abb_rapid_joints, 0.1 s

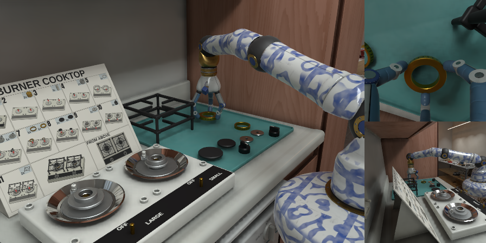R joints 17 70 -21 32 20 80 -27, 660 -253 40, 0 -1 -100, 100 -3 0, 69, tips 0 -42 147, 37 21 147, -37 22 147. Torso joints 581. Base. Camera -45 715 472, 61 -71 -36, -76 -65 -2
MoveAbsJ [17.0,69.5,-21.3,32.3,19.8,80.1,-26.6], vmax, fine, tool0;
g_MoveTo 68.7;
Set_thumb [0.0,-41.7,146.5];
Set_index [36.6,21.1,146.5];
Set_middle [-37.2,21.8,146.5];
Set_torso [581.3];
Set_base [0.0,0.0,0.0];

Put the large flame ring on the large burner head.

MoveAbsJ [16.6,65.3,-21.4,33.1,19.1,83.5,-26.4], vmax, fine, tool0;
g_MoveTo 54.2;
Set_thumb [0.0,-35.6,145.0];
Set_index [30.1,17.4,144.8];
Set_middle [-29.2,17.1,144.8];
Set_base [-0.1,-0.2,0.0];
